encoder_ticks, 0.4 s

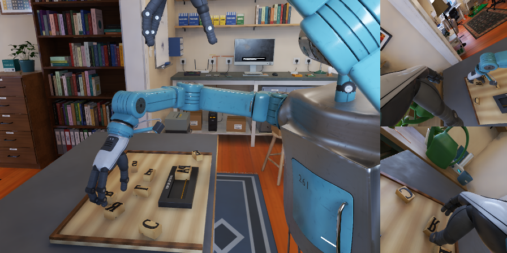R joints 110 42 -89 89 94 -58 1, 621 -149 931, 0 0 -100, 69 73 0, 58, tips 15 10 125, 21 83 126, 4 83 125. L joints 149 -8 -63 51 79 -115 58, 471 -43 1284, 0 0 -100, -100 0 0, 96, tips 15 12 123, 21 -106 124, 4 -106 125. Torso joints 179. Base. Camera 606 476 1280, -26 -92 -29, -96 28 -1
3300,2525,1037,3062,3113,1391,2059,58,15,10,125,21,83,126,4,83,125,3747,1959,1335,2630,2949,737,2713,96,15,12,123,21,-106,124,4,-106,125,179,0,0,2048

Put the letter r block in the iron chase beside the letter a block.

3262,2529,1026,3074,3079,1424,2065,59,15,10,125,21,83,126,4,83,125,3747,1959,1335,2630,2949,737,2713,96,15,12,123,21,-106,124,4,-106,125,179,0,0,2048
